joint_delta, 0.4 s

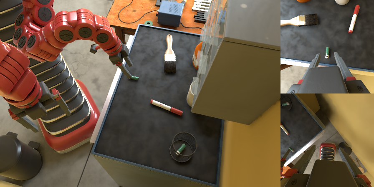R joints 14 36 -24 5 14 -40 40, 626 64 270, 0 0 -100, 0 -100 0, 80. L joints 21 7 -31 35 -83 -35 -16, 459 381 66, 19 29 -94, 84 -55 0, 49. Torso joints 829. Camera 945 165 814, -43 23 -87, 50 86 -2

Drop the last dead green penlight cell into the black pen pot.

R501500499499501501500500 L563474504481599520548481
